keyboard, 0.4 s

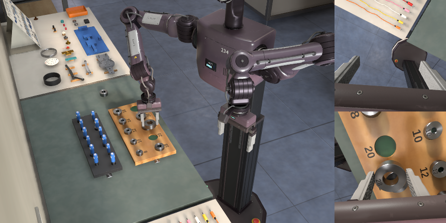R -98 1299 1563, 1 99 -10, -99 0 -17, 57. L 215 950 1053, 0 100 0, -70 0 71, 110. Base. Camera 1350, -1 62 79, 100 1 0

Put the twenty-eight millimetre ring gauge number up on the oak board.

R> a37 w84 k2 x10
